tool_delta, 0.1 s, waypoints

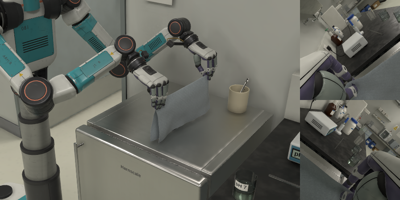R 46 597 1168, 18 97 -15, 76 -23 -60, 0, tips 16 35 122, 22 49 119, 4 47 123, -12 48 119, -28 50 106. L 226 595 1397, 19 97 -15, -76 24 60, 0, tips 17 -46 120, 21 -59 122, 2 -49 123, -13 -50 119, -28 -52 107. Camera 758, 1 45 89, 100 -1 0

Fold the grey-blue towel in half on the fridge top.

R500524494494501498500t504532483i497484491m502492495r500500500l500501500 L497482493505499498501t502475485i499515495m503508495r500500500l500500500
